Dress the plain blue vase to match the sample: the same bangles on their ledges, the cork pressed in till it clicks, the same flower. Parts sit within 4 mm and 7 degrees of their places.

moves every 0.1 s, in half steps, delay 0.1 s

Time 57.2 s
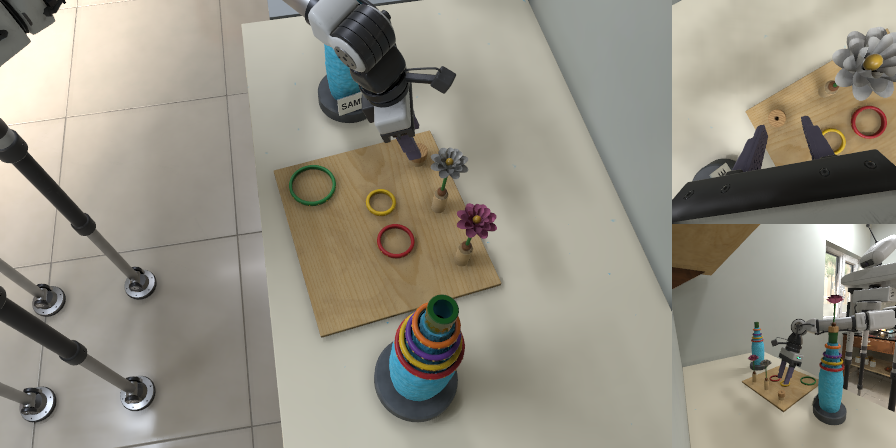C562 R530683389536593499498500400048e437619444

R512530510500498503500
R509528508500498500497
R505530504
R502530501
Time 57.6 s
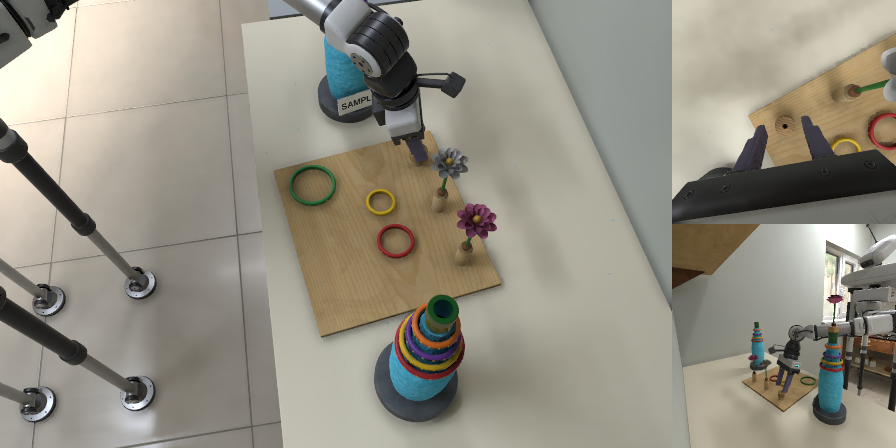C562 R533689392534594500500500400048e439622442

R501526498500500500497
R501520498500500500497
R498516499
R500510500
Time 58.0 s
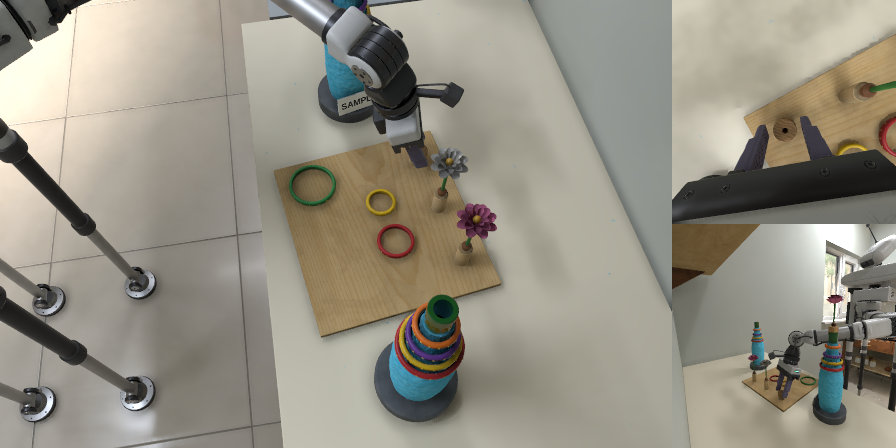C562 R533694392534594500500500400045e439625442

R500506500
R500502500
hold
hold
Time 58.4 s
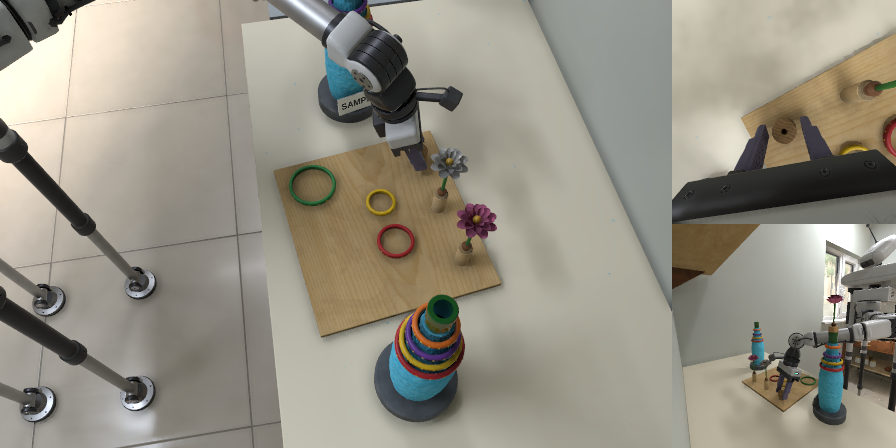C562 R533696392534594500500500400045e439625442

hold
R501500498500500500460
R500500497500500500460
R498500499500500500460
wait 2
